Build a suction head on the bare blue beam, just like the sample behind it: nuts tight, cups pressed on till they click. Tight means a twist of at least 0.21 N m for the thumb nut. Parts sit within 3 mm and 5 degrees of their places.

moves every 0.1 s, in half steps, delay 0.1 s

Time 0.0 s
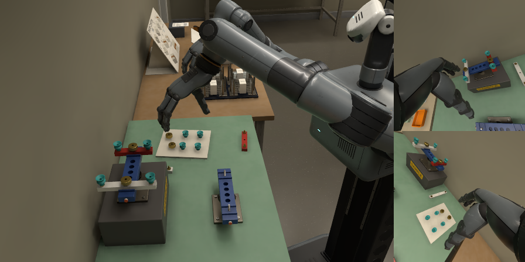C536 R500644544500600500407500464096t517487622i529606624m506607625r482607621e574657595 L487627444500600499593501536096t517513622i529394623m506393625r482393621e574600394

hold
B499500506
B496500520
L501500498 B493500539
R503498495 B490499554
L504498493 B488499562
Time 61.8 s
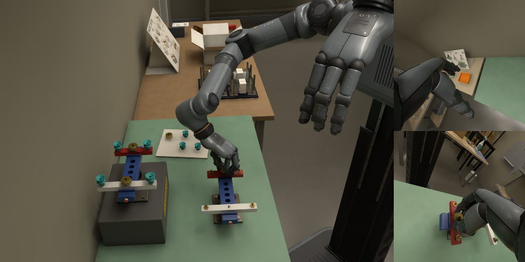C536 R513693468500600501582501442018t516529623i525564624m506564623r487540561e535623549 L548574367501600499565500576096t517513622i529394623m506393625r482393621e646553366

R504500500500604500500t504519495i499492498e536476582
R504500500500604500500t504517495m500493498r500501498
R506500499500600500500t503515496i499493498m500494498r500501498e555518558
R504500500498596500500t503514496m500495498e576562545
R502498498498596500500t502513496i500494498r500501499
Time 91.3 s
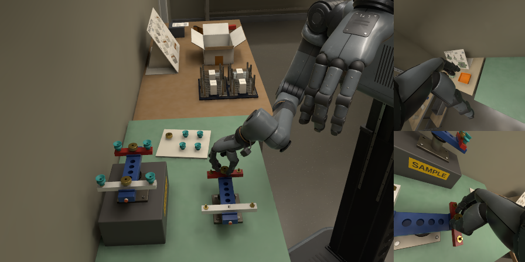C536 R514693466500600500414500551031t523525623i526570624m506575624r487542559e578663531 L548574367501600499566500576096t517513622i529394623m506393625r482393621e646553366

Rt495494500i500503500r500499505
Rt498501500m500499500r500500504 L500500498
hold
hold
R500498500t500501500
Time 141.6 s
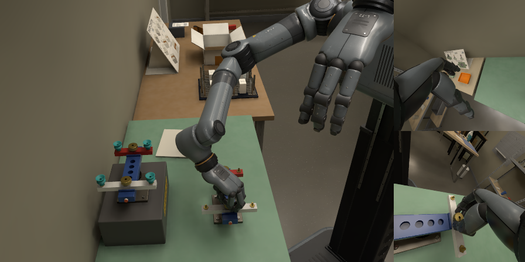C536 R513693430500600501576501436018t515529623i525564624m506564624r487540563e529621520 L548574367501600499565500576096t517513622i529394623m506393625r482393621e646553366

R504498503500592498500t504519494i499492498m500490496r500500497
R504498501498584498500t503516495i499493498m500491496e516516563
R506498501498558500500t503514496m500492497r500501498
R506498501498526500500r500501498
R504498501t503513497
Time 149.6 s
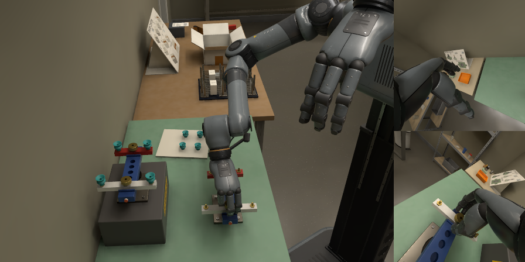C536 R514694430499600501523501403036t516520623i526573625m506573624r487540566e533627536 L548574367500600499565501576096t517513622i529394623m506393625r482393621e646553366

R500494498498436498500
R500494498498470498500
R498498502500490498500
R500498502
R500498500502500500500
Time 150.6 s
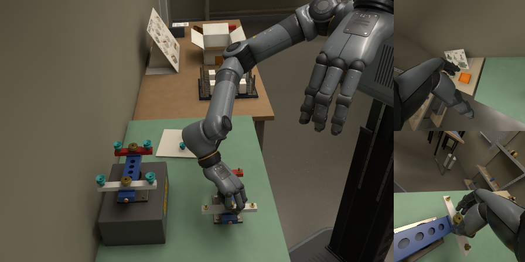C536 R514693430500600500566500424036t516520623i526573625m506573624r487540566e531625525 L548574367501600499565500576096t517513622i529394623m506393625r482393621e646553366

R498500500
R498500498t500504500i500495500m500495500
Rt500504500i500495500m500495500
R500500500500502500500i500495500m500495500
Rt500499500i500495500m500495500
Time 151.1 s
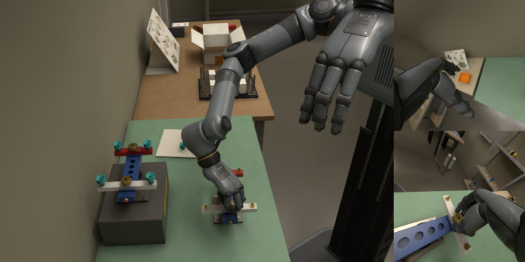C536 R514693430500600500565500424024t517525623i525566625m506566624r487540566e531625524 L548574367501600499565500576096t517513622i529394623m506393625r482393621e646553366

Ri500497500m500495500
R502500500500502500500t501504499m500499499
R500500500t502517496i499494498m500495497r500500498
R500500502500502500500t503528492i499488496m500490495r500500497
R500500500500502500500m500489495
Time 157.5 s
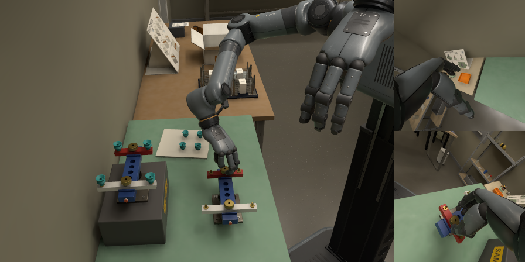C536 R513690467500600500551500414038t517520623i526574624m506574625r487541566e537614561 L548574367500600499565500576096t517513622i529394623m506393625r482393621e646553366

R502516500
R500508500
R500504500
hold
hold
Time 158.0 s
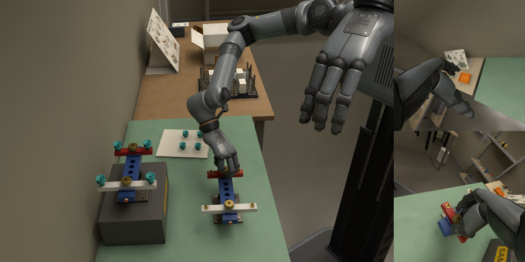C536 R513693467500600500551500414038t517520623i526574624m506574625r487541566e537615560 L548574367500600499565500576096t517513622i529394623m506393625r482393621e646553366

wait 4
R498500502
hold
hold
hold
R500500502t499504500i500496500m500494499
R499500504
Rt500504500m500495500
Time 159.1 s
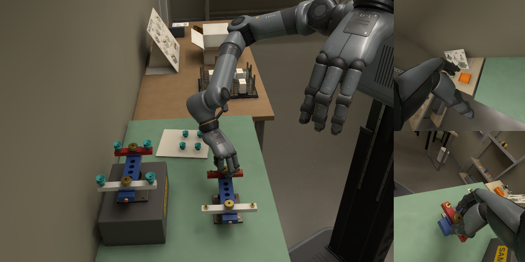C536 R513693468500600500551500414036t517520623i526573624m506573625r487541566e537615560 L548574367501600499565500576096t517513622i529394623m506393625r482393621e646553366

Rt500504500i500497500m500496500
Ri500497500m500496500
Rt500503500i500497500m500495500
R500500500500502500500t500504500i500497500m500501500
Ri500497500m500501500
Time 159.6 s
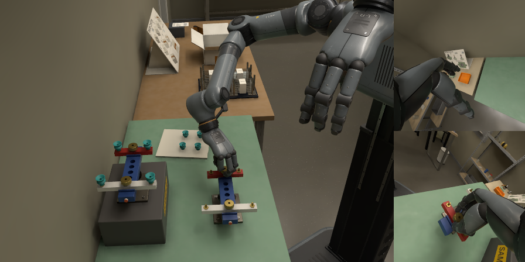C536 R513693468500600500551500414024t517526623i525568624m506566625r487541566e537615561 L548574367500600499565500576096t517513622i529394623m506393625r482393621e646553366

Rt500499500i500497500
R500500500t501505499i500498500m500496499
R500500500500502500500t502517495i499493498m500490497r500500498
Rt502522493i499491497m500488496r500500497
Ri499491497m500490496
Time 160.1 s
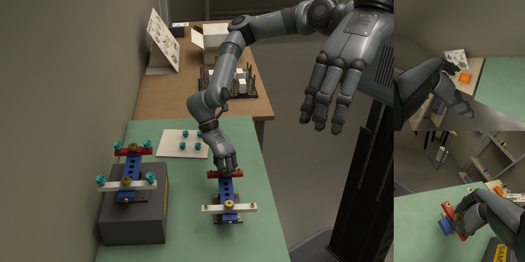C536 R513693468500600500550500413020t517529623i525566624m506565624r487541565e537615561 L548574367500600499565500576096t517513622i529394623m506393625r482393621e646553366

Ri499490497m500489496r500500497
R500498500500502500500r500500497
R500498498500516500500
R500498498500530500500r500500497
R500498498500538500500t503522493i499490497
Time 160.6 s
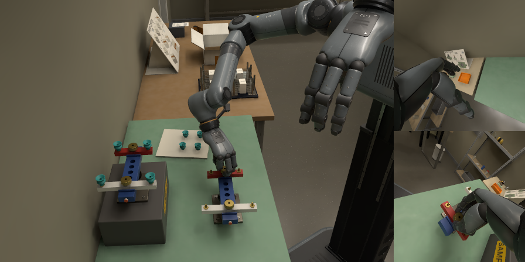C536 R513693468500600500543500410019t516529623i525565624m506565624r487541561e538615562 L548574367501600499565500576096t517513622i529394623m506393625r482393621e646553366

R500498498500536500500t504525492i499489497m500487495r500501497
R500498498500522500500t505528490i499488497m500485494
R498500498500508500500t506529489i499488496m500484493r500501498
Rt507529489r500501498
hold
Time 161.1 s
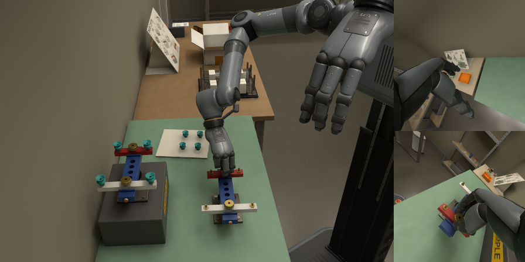C536 R513693468500600500523500403018t514529623i525563624m506565625r487542557e540613566 L548574367500600499565500576096t517513622i529394623m506393625r482393621e646553366

R498498498500504500500
R498500498500518500500
R498500498500528500500
R500498500500522500500
Rt509529488
R498500498
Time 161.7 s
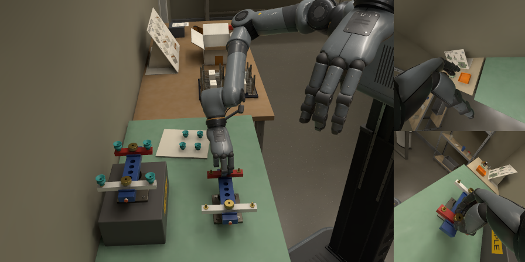C536 R513693468500600500509500400018t513530623i525563624m506565624r486542556e541613568 L548574367500600499565500576096t517513622i529394623m506393625r482393621e646553366

hold
R498498498500502500500
R498498498500516500500t510529488
R498498498500530500500
R498498498500524500500
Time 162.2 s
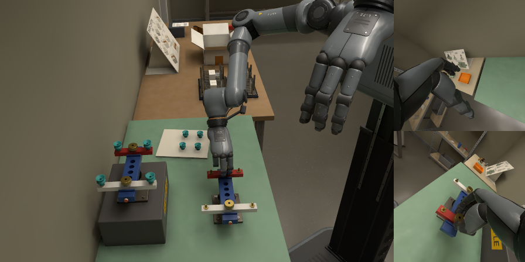C536 R513693468501600500501500400017t514530623i525563624m506565624r486542556e542613568 L548574367500600499565500576096t517513622i529394623m506393625r482393621e646553366

hold
hold
hold
R498498498500518502500t511529488i499490496
R498498498500532502500
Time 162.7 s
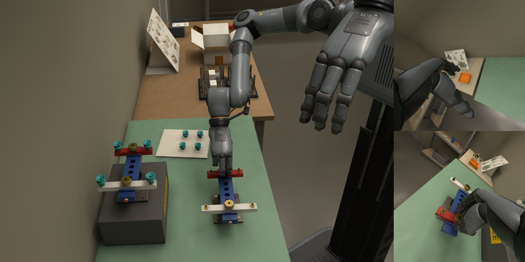C536 R514693468501600500493500400018t514530623i525563624m506565624r486542556e543614570 L548574367500600499565500576096t517513622i529394623m506393625r482393621e646553366

R498498498500524500500
R496498499500510500500
hold
hold
R496498499500520500500t512530488i499490497m500484493
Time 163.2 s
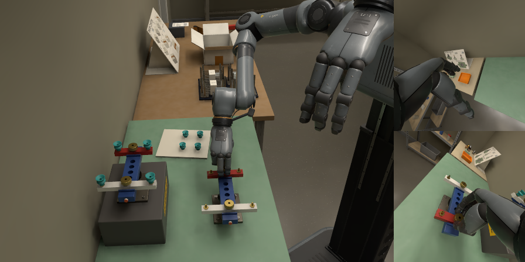C536 R514693468500600500481500402018t514529623i525563623m506565624r486542556e545616571 L548574367500600499565501576096t517513622i529394623m506393625r482393621e646553366

R496498499500534500500
R496498499500526500500
Rt506528489
hold
Rt502527489m500483492
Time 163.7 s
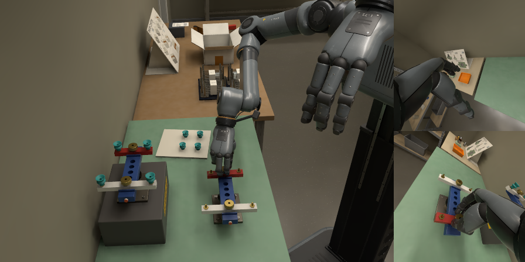C536 R514693467501600500466500406015t522531623i525561623m506565624r486542556e548620572 L548573367500600499565501576096t517513622i529394623m506393625r482393621e646553366

Rt501521493i499494498m500487495
Rt501507498i500498499m500495498
Rt501500500i500501500m500501500
Rt501499500
Rt501499500i500502500m500502500
Rt500499499i500502500m500503500
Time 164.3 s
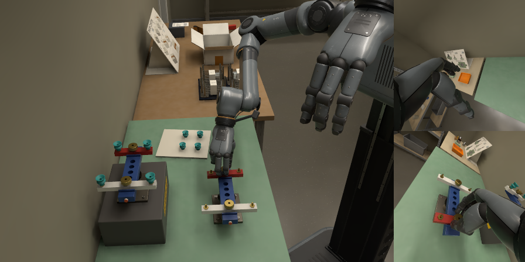C536 R513693467500600500465500406021t522527624i525563624m506566625r486542556e548620572 L548574367500600499565500576096t517513622i529394623m506393625r482393621e646553366

Rt499495499i501505500m500506500r500499502
Rt496489500i501513501m500510500r500499505
Rt495489500i501512501m500507500r500499505
Rt496494501i501507501r500499506
Rm500501500r500499505
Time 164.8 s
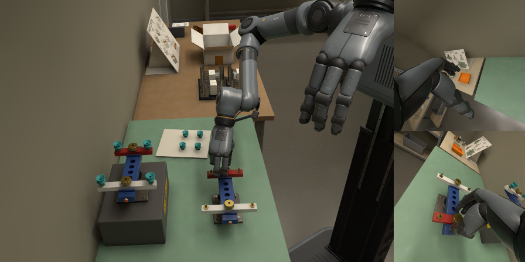C536 R513693467500600500465500406042t518517623i526576625m506576625r487541561e548620572 L548574367500600499565500576096t517513622i529394623m506393625r482393621e646553366

R502500500r500499505
hold
hold
hold
R500498500
R500496500
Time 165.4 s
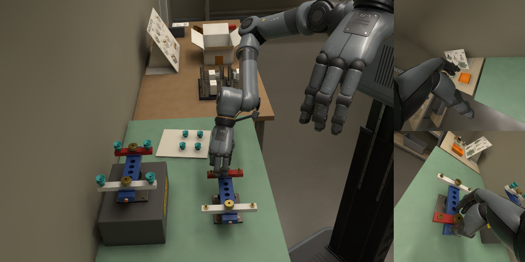C536 R513693467500600500465500406043t517516624i526576625m506576625r487540567e548620572 L548574367500600499565500576096t517513622i529394623m506393625r482393621e646553366

R500490500
R500482504
R496472515
R490466530500498500500
R480468553
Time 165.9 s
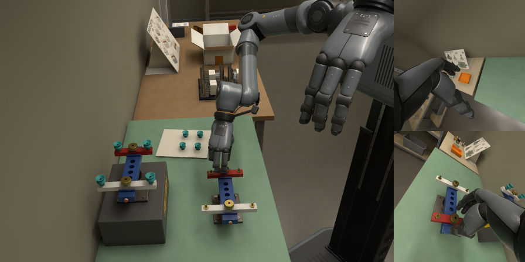C536 R513688469500600500465500406043t517516624i526576625m506576625r487540567e548617574 L548574367501600499565500576096t517513622i529394623m506393625r482393621e646553366

R473476574
R468490587500498500500
R467504591
R465516591
R465524591502498498500
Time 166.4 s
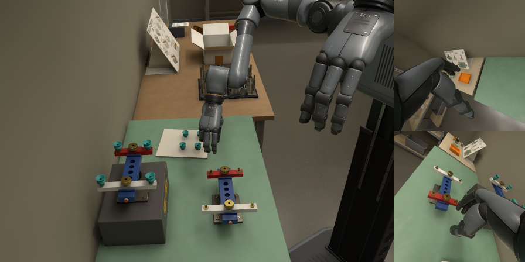C536 R505685491500600499467499406043t517516624i526576625m506576625r487540567e552597582 L548574367500600499565500576096t517513622i529394623m506393625r482393621e646553366

R465528591
R465532589
R466538587
R470544580500498500500
R476546567
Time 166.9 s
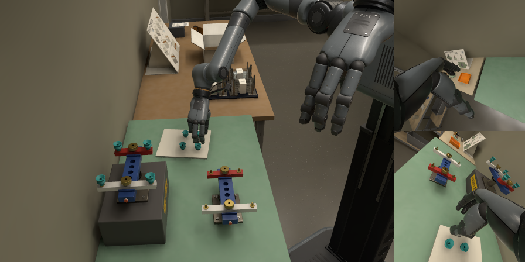C536 R495693515500600500467500405043t517516624i526576625m506576625r487540567e554589583 L548574367500600499565500576096t517513622i529394623m506393625r482393621e646553366

R482546553
R488538534
R494528517
R499516506
R500508500
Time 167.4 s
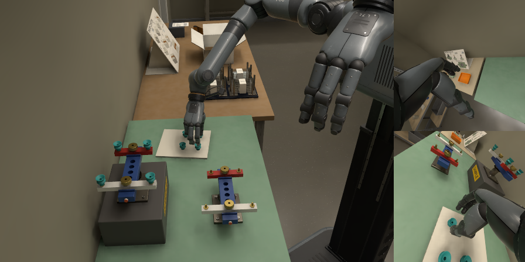C536 R492703526501600500468500405043t517516624i526576625m506576625r487540567e554598584 L548574367500600499565500576096t517513622i529394623m506393625r482393621e646553366

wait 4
R500500500
hold
hold
R498516502t500506500i499495500m500495500e493508495
R499532504e493518493
